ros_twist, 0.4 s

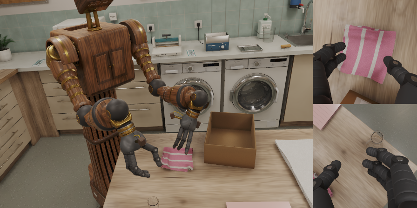R 782 -284 211, 48 3 -88, -1 -100 -4, 41, tips 0 -56 145, 23 12 147, 0 3 143, -23 11 147. L 630 22 87, -16 -45 -88, -74 64 -20, 71, tips 0 45 145, 23 -44 147, 0 -44 147, -23 -103 129. Camera 1355 -665 827, -69 55 -47, 65 75 -9

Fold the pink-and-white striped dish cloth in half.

right_twist: {linear: {x: 0.035, y: -0.064, z: 0.008}, angular: {x: -0.09, y: -0.11, z: -0.19}}
right_gripper: {position: 0.040}
right_thumb: {thumb_x: 0.000, thumb_y: 0.000, thumb_z: 0.000}
right_index: {index_x: 0.000, index_y: 0.000, index_z: 0.000}
right_middle: {middle_x: 0.000, middle_y: 0.000, middle_z: 0.000}
right_ring: {ring_x: 0.000, ring_y: 0.000, ring_z: 0.000}
left_twist: {linear: {x: 0.012, y: -0.040, z: -0.041}, angular: {x: 0.08, y: 0.06, z: -0.12}}
left_gripper: {position: 0.072}
left_thumb: {thumb_x: 0.000, thumb_y: 0.000, thumb_z: 0.000}
left_index: {index_x: 0.000, index_y: 0.000, index_z: 0.000}
left_middle: {middle_x: 0.000, middle_y: 0.000, middle_z: 0.000}
left_ring: {ring_x: 0.000, ring_y: 0.000, ring_z: 0.000}
